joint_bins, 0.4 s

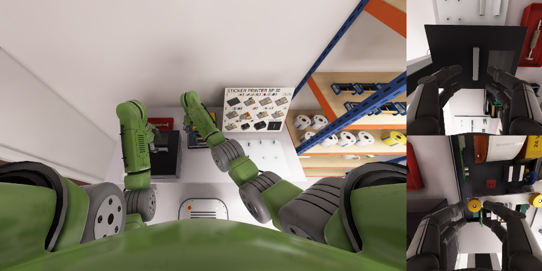R joints -29 24 33 40 140 118 -101, 552 62 113, 0 0 -100, 0 -100 0, 32, tips 18 -24 146, 18 24 147, -18 23 147, -18 -24 147. L joints 9 -39 83 71 115 153 -74, 409 253 202, 0 0 -100, 100 0 0, 46, tips 18 31 147, 18 -31 147, -18 -31 146, -18 31 147. Torso joints 847. Base. Head 0 60. Camera 100 2 827, 50 0 -87, 0 -100 0

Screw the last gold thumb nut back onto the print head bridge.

128 128 128 128 128 128 128 37 128 135 128 128 122 128 128 122 128 128 133 128 128 128 128 128 128 128 128 94 128 128 128 128 128 128 128 128 128 128 128 128 128 128 128 128 128 128
